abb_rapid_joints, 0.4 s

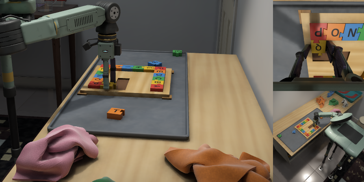R joints 78 95 -79 132 -79 95 -126, 568 -70 43, 0 0 -100, -1 100 0, 53. Torso joints 555. Base. Camera 826 -1457 517, -11 93 -34, 99 12 1
MoveAbsJ [78.3,95.2,-78.9,132.3,-78.9,94.6,-125.6], vmax, fine, tool0;
g_MoveTo 53.5;
Set_torso [555.4];
Set_base [0.0,0.0,0.0];

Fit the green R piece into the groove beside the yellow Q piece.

MoveAbsJ [78.1,97.0,-75.0,131.0,-75.0,96.4,-125.8], vmax, fine, tool0;
Set_base [-0.1,0.0,0.0];
